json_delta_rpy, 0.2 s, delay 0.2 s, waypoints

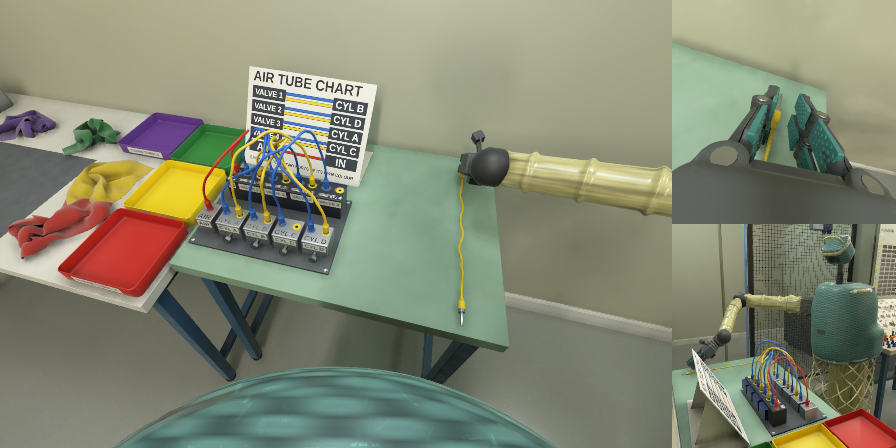R 856 -374 879, 79 -18 -59, -23 -97 0, 24. Camera 128 0 1447, 65 1 -76, 2 -100 0

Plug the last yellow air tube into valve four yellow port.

{"arm": {"position": {"x": 10.2, "y": 0.6, "z": -6.6}, "rotation": {"roll": -0.4, "pitch": -1.0, "yaw": -1.0}}}
